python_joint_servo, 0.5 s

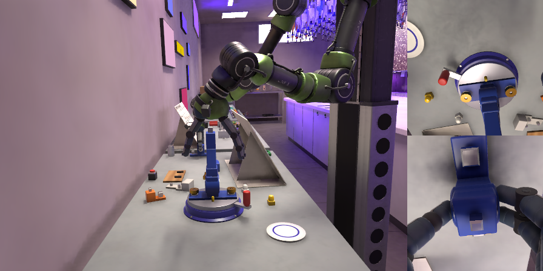R joints 49 26 48 32 -98 53, 441 -540 57, 0 0 -100, -24 -97 0, 36, tips 0 -26 144, 12 26 147, -12 26 146. L joints 16 16 93 28 -80 136, 601 319 234, 0 0 -100, 86 -50 0, 126, tips 0 75 145, 12 -74 147, -12 -74 147. Torso joints 842. Base. Camera 797 1049 415, -23 -96 -18, -97 24 -4
right.servo_j([0.848, 0.450, 0.840, 0.565, -1.708, 0.925])
right.gripper.move(0.036)
right.move_thumb(0.000, -0.026, 0.144)
right.move_index(0.012, 0.026, 0.147)
right.move_middle(-0.012, 0.026, 0.146)
left.servo_j([0.286, 0.281, 1.617, 0.494, -1.397, 2.368])
left.gripper.move(0.126)
left.move_thumb(0.000, 0.075, 0.145)
left.move_index(0.012, -0.074, 0.147)
left.move_middle(-0.012, -0.074, 0.147)
torso.move(0.842)
base.move(0.000, 0.000, 0.000)

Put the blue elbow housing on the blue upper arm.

right.servo_j([0.771, 0.492, 0.866, 0.481, -1.834, 0.767])
right.gripper.move(0.021)
right.move_thumb(0.000, 0.000, 0.133)
right.move_index(0.012, 0.004, 0.139)
right.move_middle(-0.012, 0.004, 0.138)
left.servo_j([0.285, 0.281, 1.616, 0.494, -1.397, 2.368])
